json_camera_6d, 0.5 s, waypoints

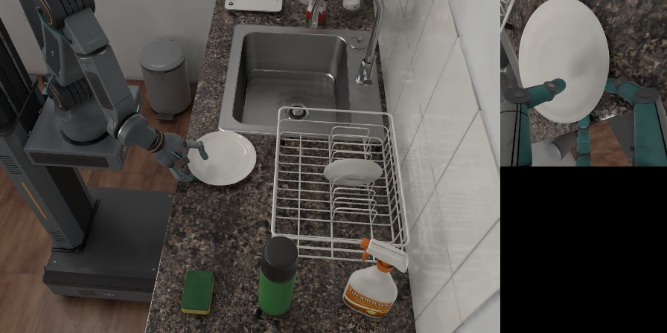R -159 -8 1334, 55 35 76, -78 55 31, 56, tips 0 -36 146, 31 18 146, -31 18 146. Camera 1083, 0 -60 -80
{"arm": {"position": [-0.159, -0.008, 1.334], "rotation": [0.305, 0.759, -0.575, -0.778, 0.547, 0.309], "gripper": 0.056, "thumb": [0.000, -0.036, 0.146], "index": [0.031, 0.018, 0.146], "middle": [-0.031, 0.018, 0.146]}}

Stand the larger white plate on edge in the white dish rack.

{"arm": {"position": [-0.153, -0.009, 1.336], "rotation": [0.304, 0.758, -0.576, -0.777, 0.548, 0.310], "gripper": 0.051, "thumb": [0.000, -0.032, 0.146], "index": [0.027, 0.016, 0.146], "middle": [-0.032, 0.018, 0.146]}}
